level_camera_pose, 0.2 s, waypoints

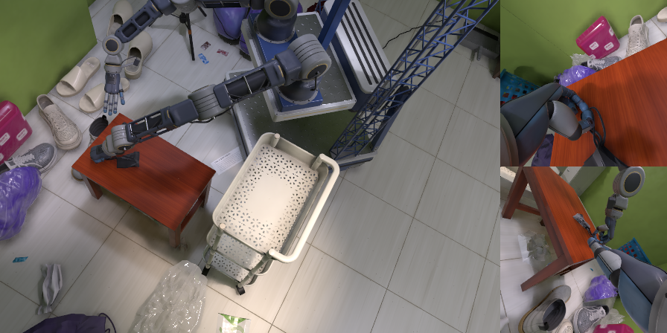R -304 1468 925, -1 99 -13, -4 -13 -99, 24, tips 47 87 62, 22 120 82, 4 127 88, -14 121 82. L -324 1494 674, 7 100 1, 100 -7 7, 0, tips 15 -33 91, 16 -44 91, 6 -37 58, -8 -34 52. Camera 1842, 14 90 41, 99 -16 0
R424867481499599487496487401024t500500500i500500500m500500500r500500500 L419873418507600501600493507000t500500500i500500500m500500500r500500500

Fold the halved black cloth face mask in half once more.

R424867481500599486497486401024m500503496 Lt501495497i500504499m500500497r500499497
